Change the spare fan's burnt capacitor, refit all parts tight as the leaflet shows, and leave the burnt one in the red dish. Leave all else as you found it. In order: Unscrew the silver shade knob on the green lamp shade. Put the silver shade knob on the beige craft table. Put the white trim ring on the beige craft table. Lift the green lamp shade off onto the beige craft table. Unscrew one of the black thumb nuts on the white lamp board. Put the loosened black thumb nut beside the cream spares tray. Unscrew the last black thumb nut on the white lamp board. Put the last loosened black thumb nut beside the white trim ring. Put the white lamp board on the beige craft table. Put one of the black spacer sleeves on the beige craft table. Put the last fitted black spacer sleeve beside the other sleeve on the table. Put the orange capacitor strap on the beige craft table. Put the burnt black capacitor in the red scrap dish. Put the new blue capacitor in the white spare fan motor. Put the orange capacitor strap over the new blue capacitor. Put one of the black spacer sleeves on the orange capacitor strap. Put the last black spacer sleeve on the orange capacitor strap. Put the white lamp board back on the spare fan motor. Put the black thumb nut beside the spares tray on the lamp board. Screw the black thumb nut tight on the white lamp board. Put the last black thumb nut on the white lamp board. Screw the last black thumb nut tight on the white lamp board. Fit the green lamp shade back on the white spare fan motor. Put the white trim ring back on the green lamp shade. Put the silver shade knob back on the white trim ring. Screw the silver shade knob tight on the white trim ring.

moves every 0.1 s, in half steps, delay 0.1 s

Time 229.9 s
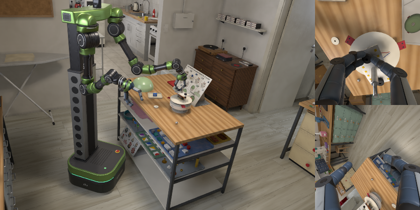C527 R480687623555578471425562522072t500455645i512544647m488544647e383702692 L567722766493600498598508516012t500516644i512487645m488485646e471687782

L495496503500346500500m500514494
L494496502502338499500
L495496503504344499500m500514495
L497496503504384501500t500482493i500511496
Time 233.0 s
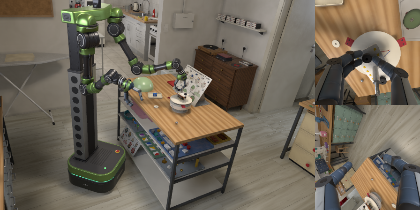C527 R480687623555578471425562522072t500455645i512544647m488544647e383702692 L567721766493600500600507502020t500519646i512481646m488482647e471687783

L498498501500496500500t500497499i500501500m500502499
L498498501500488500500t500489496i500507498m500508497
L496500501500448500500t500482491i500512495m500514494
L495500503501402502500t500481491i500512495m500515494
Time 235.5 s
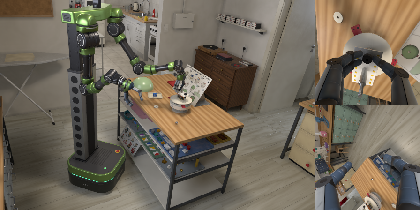C527 R480687623555578471425562522072t500455645i512544647m488544647e383702692 L567722766493600495580508560023t500520645i512481646m488480646e475684779

L500496500499616496500m500499500
L500498500499586496500
hold
hold
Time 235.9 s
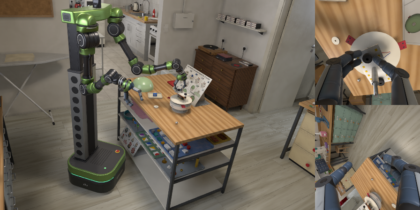C527 R480687623555578471425562522072t500455645i512544647m488544647e383702692 L567722766492600499599508507026t500522646i512479647m488479647e471687782

hold
L498498501500502500500
hold
hold
Lt500495500i500504500m500504500
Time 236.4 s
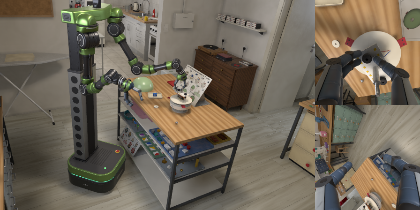C527 R480687623555578471425562522072t500455645i512544647m488544647e383702692 L567722766493600500600507501026t500522646i512479647m488479647e471687783

L499498502500498500500t500494500i500505500m500505500
L499498502500496500500t500494500i500505500
Lt500499500i500501500m500501500
L496498501500496500500t500494497i500503498m500503498
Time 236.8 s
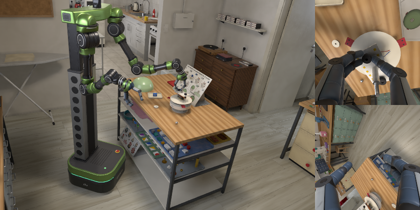C527 R480687623555578471425562522072t500455645i512544647m488544647e383702692 L567721766493600500600507502018t500518646i512483647m488482647e471687783

L496498501500488500500t500489495i500507497m500508497
L497498503500448500500t500493497i500503498m500505498
L495498503500402500500t500492497i500504499m500505498
L495498503500364500500t500488495i500506498m500509497
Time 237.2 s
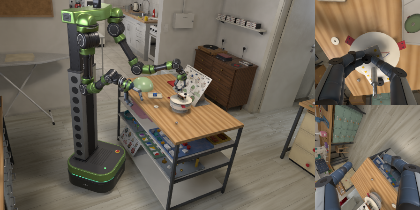C527 R480687623555578471425562522072t500455645i512544647m488544647e383702692 L567722766492600498598508516015t500517645i512485645m488483646e471687782

L495498503502346499500t500485493i500509497m500511496
L496498501502338499500t500482492i500510497m500513496
L497496503504344499500t500481491i500511496m500514495
L497496503504384499500t500479490i500513495m500517494
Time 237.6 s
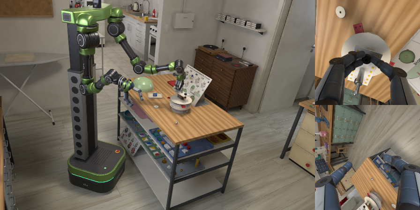C527 R480687623555578471425562522072t500455645i512544647m488544647e383702692 L567722767495600492556509582013t500515644i512487645m488484646e476683779

L499496502504432499500
Lt500480491m500517493
Lt500481491
Lt500483493i500511496m500515494
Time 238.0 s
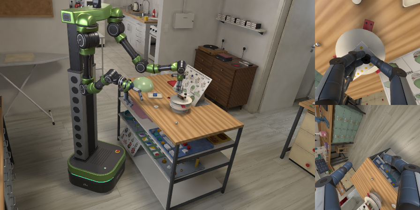C527 R480687623555578471425562522072t500455645i512544647m488544647e383702692 L566722767499600493520507598012t500514644i512487645m488484646e481679776

Lm500516494
Lt500486494i500509496m500513495
L500496500500502500500t500495498i500503499m500504499
L500496500500510500500t500501500i500499500m500499500
L500496500500540500500t500502500i500498500m500498500
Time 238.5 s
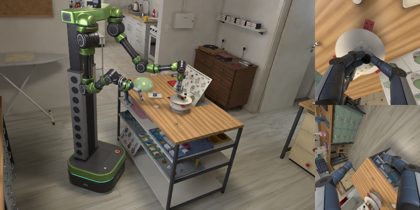C527 R480687623555578471425562522072t500455645i512544647m488544647e383702692 L566722767498600493520507598014t500515644i512486645m488483646e481679776

L500498500500576500500t500503500i500497500m500497500
L500498500500602500500
L500498500499616498500
L500498500499620498500
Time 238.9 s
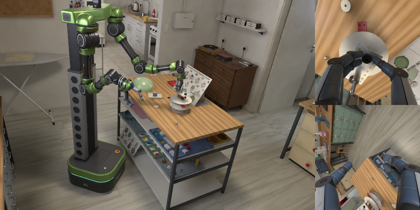C527 R480687623555578471425562522072t500455645i512544647m488544647e383702692 L567722767495600494556508583020t500519644i512483646m488480646e478681777

L500500500499622498500
L500500500499624498500
L501498502499618498500
L501498502499586496500
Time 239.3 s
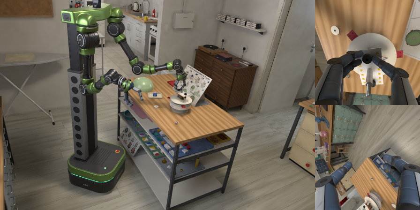C527 R480687623555578471425562522072t500455645i512544647m488544647e383702692 L567722766492600498595509530021t500519644i512483646m488480646e473686781

hold
hold
Lt500501500i500498500
L496498501500502500500t500502500i500497500m500499500
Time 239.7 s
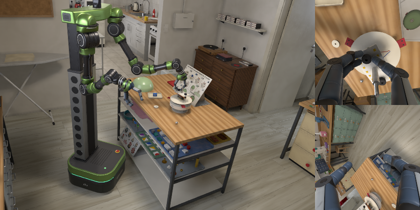C527 R480687623555578471425562522072t500455645i512544647m488544647e383702692 L567722767493600500600507502021t500519644i512482646m488480646e471687783

Lt500503501i500497501
Li500497501
Lt500498501i500502501m500503500
Lt500496500i500504500m500504500
L498498499500498500500t500495500i500505500m500504500
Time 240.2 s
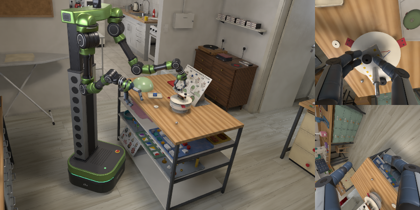C527 R480687623555578471425562522072t500455645i512544647m488544647e383702692 L567722767493600500600507501025t500522645i512479646m488479646e471687783

L498498499500496500500t500496500i500504500m500504500
Lt500495498i500503499m500503499
L498498501500496500500t500485493i500510496m500511496
L498498501500488500500t500476487i500517492m500518492
